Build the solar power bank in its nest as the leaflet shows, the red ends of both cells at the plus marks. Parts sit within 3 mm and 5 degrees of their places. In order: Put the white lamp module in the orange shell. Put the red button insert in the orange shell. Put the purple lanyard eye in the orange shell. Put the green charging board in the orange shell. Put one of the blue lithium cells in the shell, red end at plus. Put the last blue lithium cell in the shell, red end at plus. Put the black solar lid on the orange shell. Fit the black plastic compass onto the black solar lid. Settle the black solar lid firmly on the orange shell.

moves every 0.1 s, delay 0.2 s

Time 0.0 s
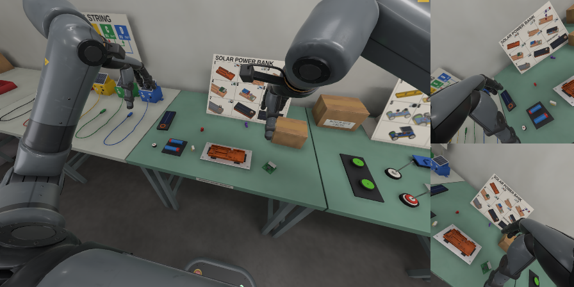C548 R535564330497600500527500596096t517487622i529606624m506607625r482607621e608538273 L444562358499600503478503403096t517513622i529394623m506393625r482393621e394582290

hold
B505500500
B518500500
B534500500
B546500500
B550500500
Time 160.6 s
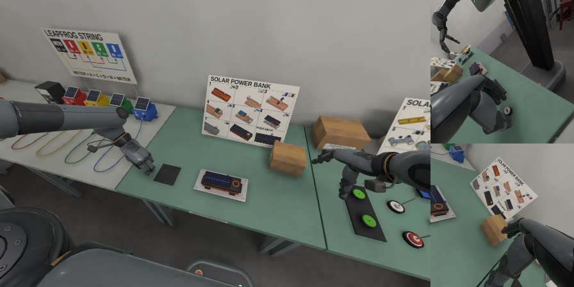C548 R586603311497600499493500600096t517487622i529606623m506607625r482607621e620531206 L421639336504600500411503546036t517479624i526427625m506427625r487460567e386537289

L501506500
L500506500
L499505500
hold
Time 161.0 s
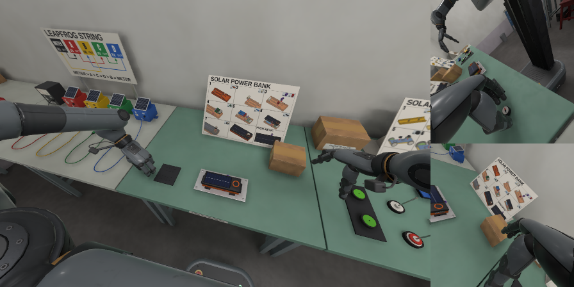C548 R586603311497600499493500600096t517487622i529606623m506607625r482607621e620531206 L421642336504600500411503546036t517479624i526427625m506427625r487460567e387537289

L500501500
L500501500
L500502500
hold
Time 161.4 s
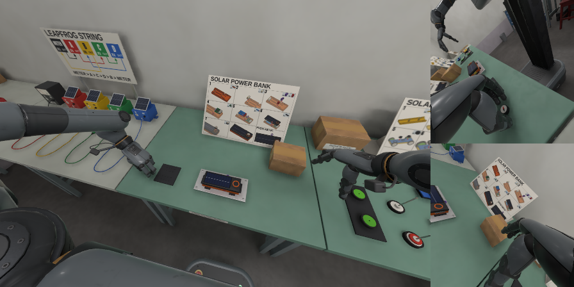C548 R586603311497600499493500600096t517487622i529606623m506607625r482607621e620531206 L421643336504600500411503546036t517479624i526427625m506427625r487460567e387538290

L501501500
L501501500
L500501500
L500502500
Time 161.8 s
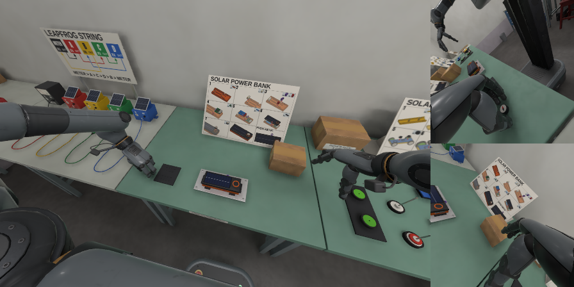C548 R586603311497600499493500600096t517487622i529606623m506607625r482607621e620531206 L421644336504600500411503546036t517479624i526427625m506427625r487460567e387538290

hold
L500500500
hold
hold
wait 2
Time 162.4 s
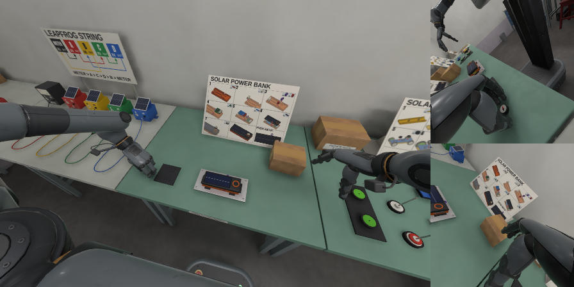C548 R586604311497600499493500600096t517487622i529606623m506607625r482607621e620531206 L421644336503600500411503546036t517480624i526427625m506427625r487460567e387538290

hold
Lt500494500i500505500m500504500
Lt500493500m500505500
Li500505500m500505500
Lt500494500i500505500m500505500
Lt500495500i500505500m500505500
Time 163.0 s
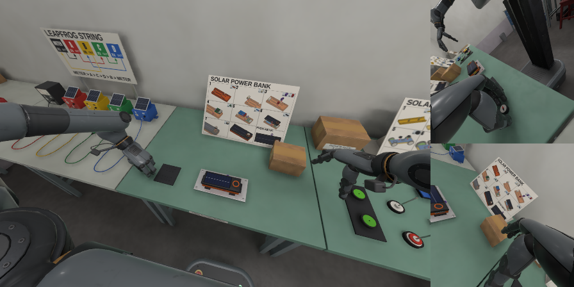C548 R586603311497600499493500600096t517487622i529606623m506607625r482607621e620531206 L421644336504600500411503546027t517475624i525432625m506431625r487460567e387538290

Lt500495500i500505500m500505500
Lt500494500i499505500m500505500
Lt500494500i499505500m500505500
Lt500494500i499506500m500505500
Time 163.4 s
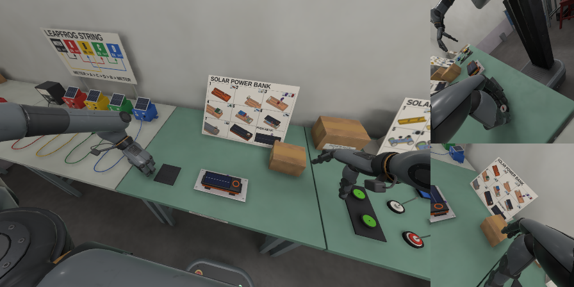C548 R586603311497600499493500600096t517487622i529606623m506607625r482607621e620531206 L421644336504600500411503546017t517470624i525437625m506437625r487460567e387538290

Lt500496499i500502500m500501500
Lt501492497i500503498m500502498r500500499
Lt501488496i500504498m500503498r500500497
Lm500504498
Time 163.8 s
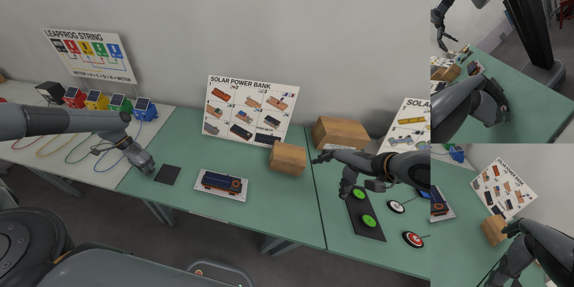C548 R586603311497600499493500600096t517487622i529606623m506607625r482607621e620531206 L421643336504600500411503546013t516469625i525440626m506439625r487460567e387538290

Li500506498m500505498r500500497
Lr500500497
Lr500500497
hold
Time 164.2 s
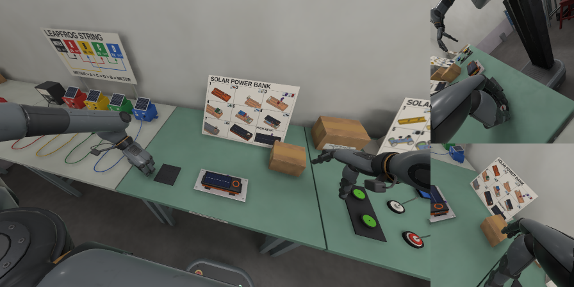C548 R586603311497600499493500600096t517487622i529606623m506607625r482607621e620531206 L421644336504600500411503546012t516467624i525439625m506439624r487460564e387538290

Lr500500497
hold
hold
L500499499r500499498
L500498499
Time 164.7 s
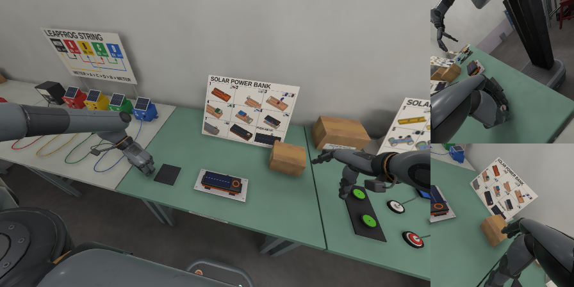C548 R586603311497600499493500600096t517487622i529606623m506607625r482607621e620531206 L421644336504600500411503546011t516467624i525440625m506439624r487460560e387538290

L500497500
L499496501t502489497r500499499
L499494501
L500493500
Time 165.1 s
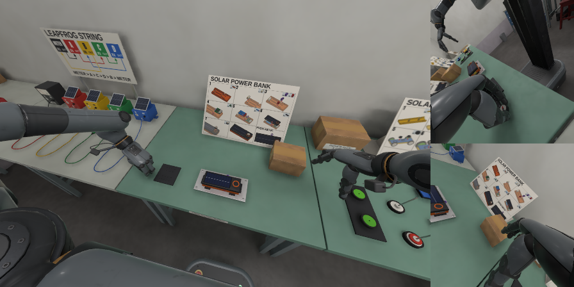C548 R586603311497600499493500600096t517487622i529606623m506607625r482607621e620531206 L421643336504600500411503546011t516467624i525440625m506439624r487459557e387538290

L500493499
L500494499
L500496500
hold
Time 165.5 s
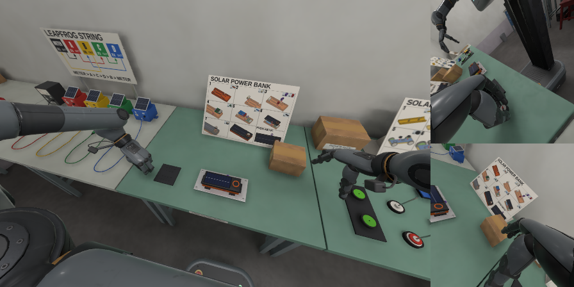C548 R586603311497600499493500600096t517487622i529606623m506607625r482607621e620531206 L421640336504600500411503546011t516467624i525440625m506439624r487458557e386537289

hold
hold
L501498500
L501495500
L502491500500499500500
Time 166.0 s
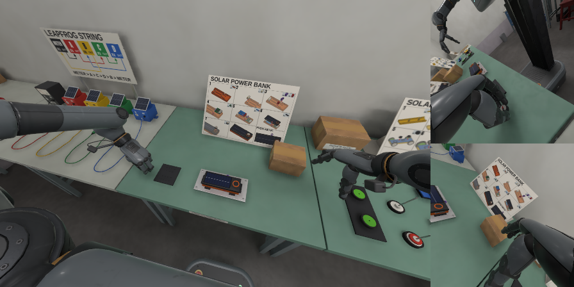C548 R586603311497600499493500600096t517487622i529606623m506607625r482607621e620531206 L421639336504600500411503546011t516467624i525440625m506439624r487458557e386537288

L504488500500497500500
L508486499500495500500
L513486498500492500500
L518485498500489500500
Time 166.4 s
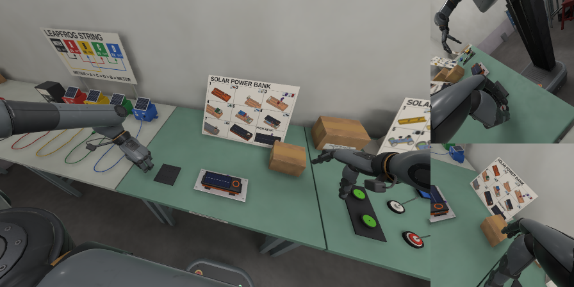C548 R586603311497600499493500600096t517487622i529606623m506607625r482607621e620531206 L422636336504600500410503544011t516467624i525440625m506439624r487458557e385535286

L522486498500487500500
L525490498500486500500
L527494498500485499500
L528497498500485499500
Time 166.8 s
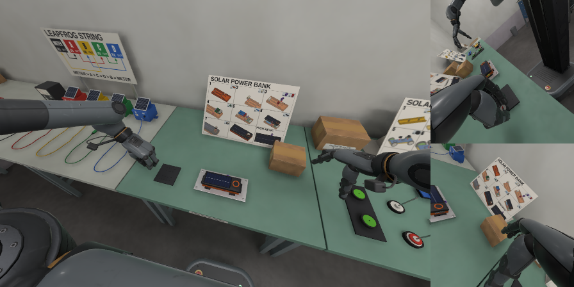C548 R586603311497600499493500600096t517487622i529606623m506607625r482607621e620531206 L430630335503600501405503530011t516467624i525440625m506439624r487458557e383533282

L527499498500485500500
L527500498500486500500
L527500497500486500500
L528500496501486500500
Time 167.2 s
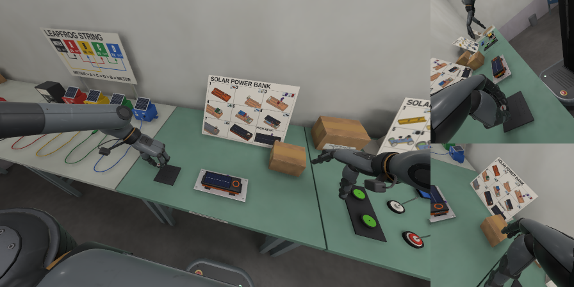C548 R586603311497600499493500600096t517487622i529606623m506607625r482607621e620531206 L443628335503600501400503508011t516467624i525440625m506439624r487458557e382532279

L528500496501485500500e502496502
L527500496500485500500
L527500497500485500500
L527501497501485499500
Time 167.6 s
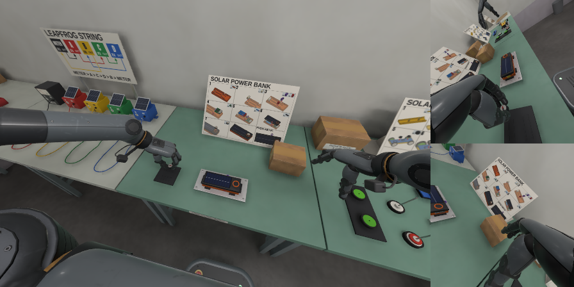C548 R586604311497600499493500600096t517487622i529606623m506607625r482607621e620531206 L455628334502600502401502486011t517467624i525440625m506439624r487458557e383531280

L527500496501486499500
L527500494500486500500
L528500494500486500500
L528500494501485499500
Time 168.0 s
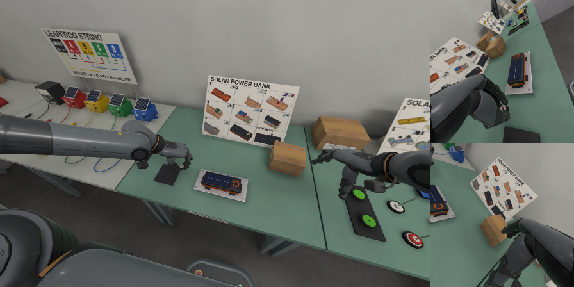C548 R586604311497600499493500600096t517487622i529606623m506607625r482607621e620531206 L468628333502600502406502465011t517467624i525440625m506439624r487458557e384532283

L526501495501485499500
L526500495501485499500
L526500494500485500500
L527500494500485500500
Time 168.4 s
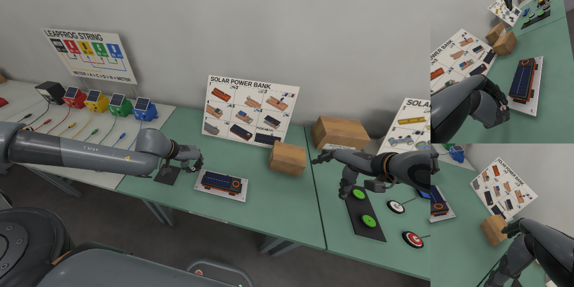C548 R586604311497600499493500600096t517487622i529606623m506607625r482607621e620531206 L480628331501600503416503446011t517467624i525440624m506439624r487458557e385538288

L527500494501485500500
L527500493501485500500
L527500492500485499500
L527500492500486499500
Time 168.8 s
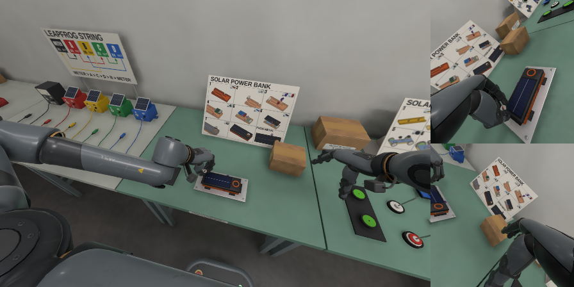C548 R586604311497600499493500600096t517487622i529606623m506607625r482607621e620531206 L492628329500600503430503429011t517467624i525440624m506439624r487458557e390546296

L526500492500486500500
L526500492500486500500
L527501492500486500500
L527501492501485501500
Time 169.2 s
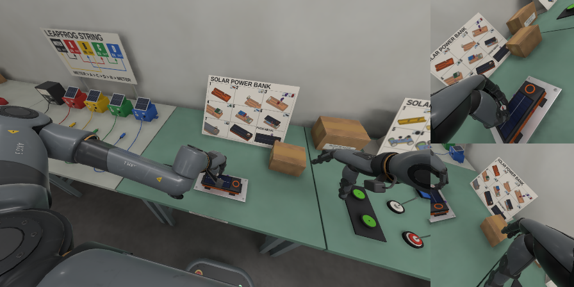C548 R586604311497600499493500600096t517487622i529606623m506607625r482607621e620531206 L504628326501600503447503415011t517467624i525440624m506439624r487458557e400555306

L525501491501486501500
L522502492500488500500e534514513
L519504494500491500500
L514505495500494500500
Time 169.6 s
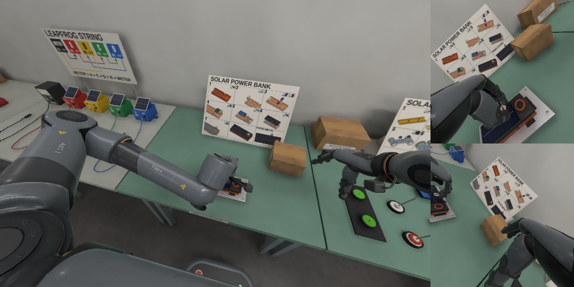C548 R586604311497600499493500600096t517487622i529606623m506607625r482607621e620531206 L514629323499600504465503406011t517467624i525440624m506439624r487458557e416564314

L509505497500497500500
L505505498
L501504499501499500500
L500503500
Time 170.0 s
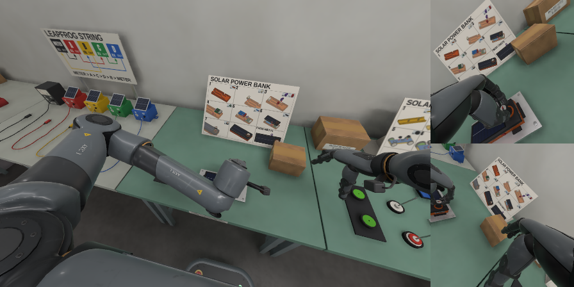C548 R586604311497600499493500600096t517487622i529606623m506607625r482607621e620531206 L522631321499600503477503403011t517467624i525440624m506439624r487458557e425568317

L500502500500500500500
hold
hold
hold
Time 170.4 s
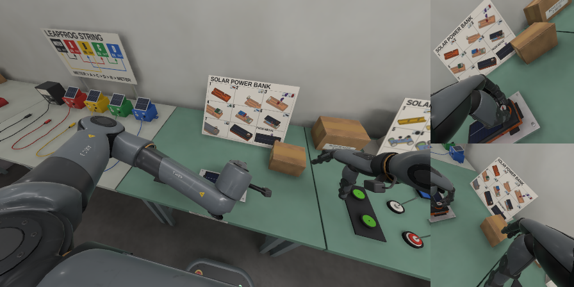C548 R586604311497600499493500600096t517487622i529606623m506607625r482607621e620531206 L523632321499600504478504403011t517467624i525440624m506439624r487458557e426569317

L499500500
L499501500
L499502500
L499502500
hold
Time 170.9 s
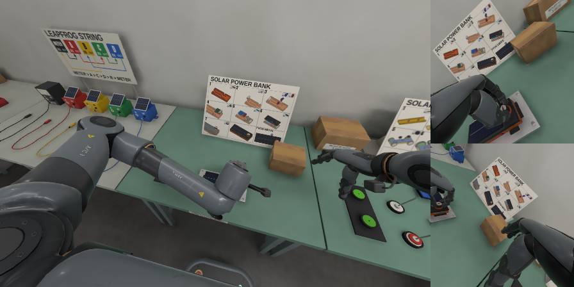C548 R586604311497600499493500600096t517487622i529606623m506607625r482607621e620531206 L522633321499600504477504403011t517467624i525440624m506439624r487458557e426569317

Lt501490498m500505498r500499500
hold
hold
hold
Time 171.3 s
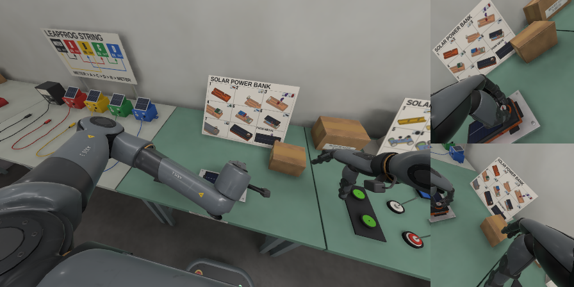C548 R586604311497600499493500600096t517487622i529606623m506607625r482607621e620531206 L522633321499600504477503403011t517467624i525440624m506439624r486458557e426569317

hold
L500500501
L500501501
hold
L500502500
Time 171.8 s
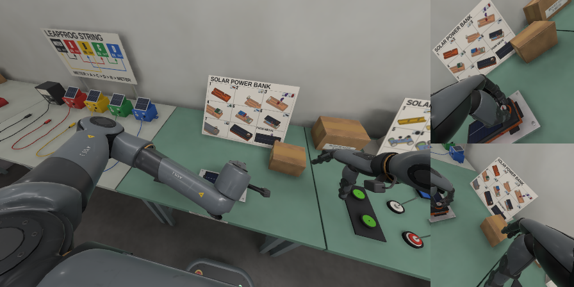C548 R586604311497600499493500600096t517487622i529606623m506607625r482607621e620531206 L522633322499600504477504403011t517467624i525440624m506439624r486457557e426569317

hold
L500501500
L499501500
L499502500
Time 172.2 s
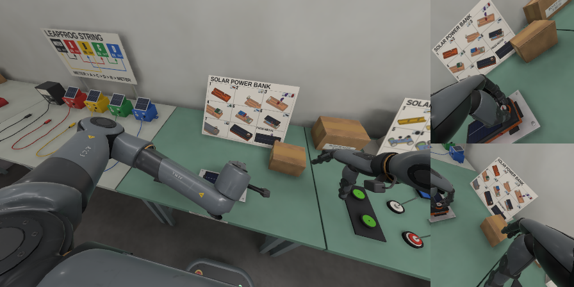C548 R586604311497600499493500600096t517487622i529606623m506607625r482607621e620531206 L522634322499600504477503403011t517467624i525440624m506439624r486457557e426570317

hold
L500500500
hold
hold
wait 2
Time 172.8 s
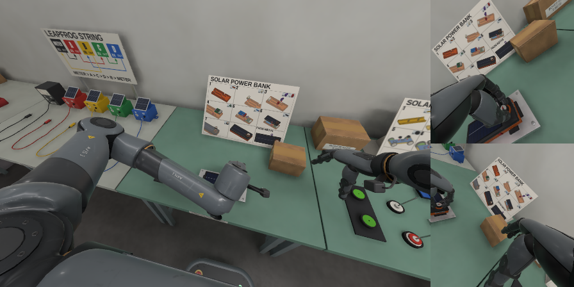C548 R586604311497600499493500600096t517487622i529606623m506607625r482607621e620531206 L522634322499600504477504403011t517467624i525440624m506440624r486457557e425570317

hold
Lt500491497i500504499m500504498
Lt500496499i500502499m500502499
Lt500501500i500499500m500499500
Lt500501500m500499500
Lt500502500i500498500m500498500
Lt500502500i500498500m500497500
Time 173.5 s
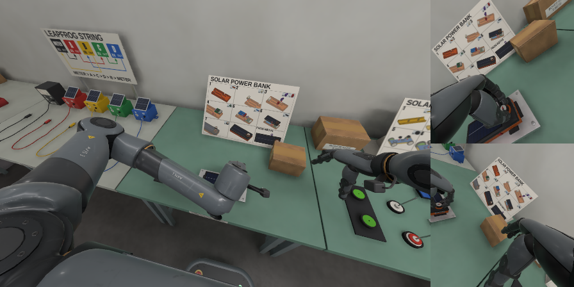C548 R586604311497600499493500600096t517487622i529606623m506607625r482607621e620531206 L522634322499600504477504403012t516468624i525440624m506439624r486457557e425570317

Lt500505500i500495500m500495500
Lt500505499i501495500m500494500r500502504
Lt500503499m500497500r500503507
hold
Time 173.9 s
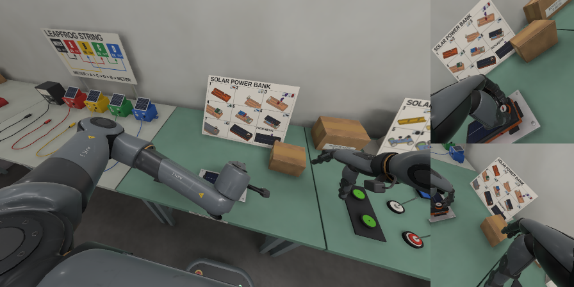C548 R586604311497600499493500600096t517487622i529606623m506607625r482607621e620531206 L522634322499600504477503403019t516471624i525437624m506436624r486457557e425570317

Lr500501506
hold
L500499500
L500497500
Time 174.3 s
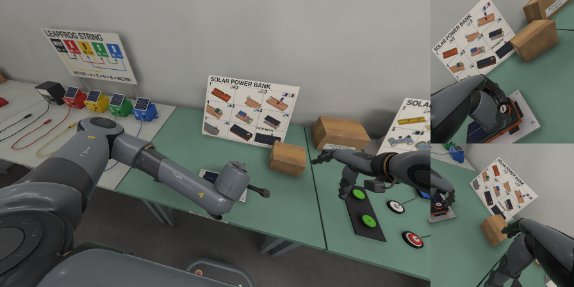C548 R586604311497600499493500600096t517487622i529606623m506607625r482607621e620531206 L522634322499600504477503403025t516474623i525433624m506433624r487460565e425570317

L500495500
L500494500
L500493500
L500494500
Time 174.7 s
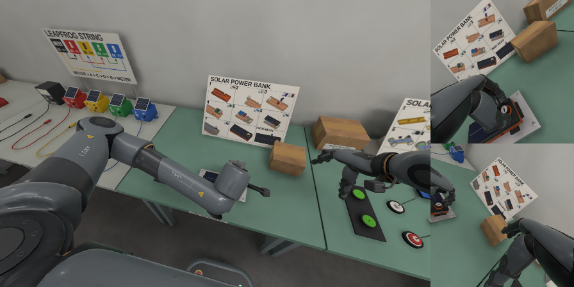C548 R586604311497600499493500600096t517487622i529606623m506607625r482607621e620531206 L522633322499600504477504403025t516474623i525433624m506433624r487460566e425569317

hold
L500498500
Lr500500501
hold
